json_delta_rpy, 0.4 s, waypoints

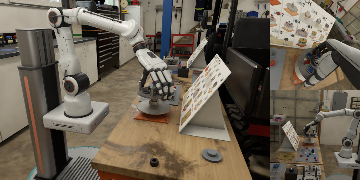R 525 -91 114, 0 2 -100, 86 -50 -1, 136, tips 21 -20 173, 30 153 175, 6 154 176, -17 148 173, -40 146 147. Base. Camera 647 -954 419, -23 91 -33, 97 25 1

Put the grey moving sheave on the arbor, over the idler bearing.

{"arm": {"position": {"x": 0.5, "y": -1.0, "z": -10.3}, "rotation": {"roll": -0.1, "pitch": 0.0, "yaw": 0.0}, "thumb": {"thumb_x": -3.0, "thumb_y": 23.0, "thumb_z": 3.0}, "index": {"index_x": -3.6, "index_y": -25.4, "index_z": 5.9}, "middle": {"middle_x": 1.1, "middle_y": -14.4, "middle_z": 1.7}, "ring": {"ring_x": 2.3, "ring_y": -6.3, "ring_z": 1.2}, "little": {"little_x": 0.0, "little_y": 0.4, "little_z": -0.3}}, "base": {"forward": 0.1, "left": 0.1, "turn_left": 0.0}}
